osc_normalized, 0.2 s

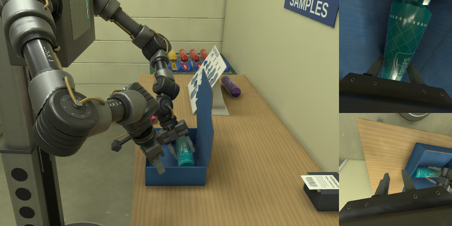R 406 -257 166, 30 23 -92, -47 88 7, 34. L 494 13 48, 47 -15 -87, 88 6 47, 62. Base. Camera 456 -1122 757, -2 90 -43, 100 3 3

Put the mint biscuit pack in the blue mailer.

[0.000, 0.000, 0.000, 0.000, 0.000, 0.000, 0.39, 0.056, 0.000, -0.043, 0.000, 0.000, 0.000, -0.02, 0.000, 0.000, 0.000]
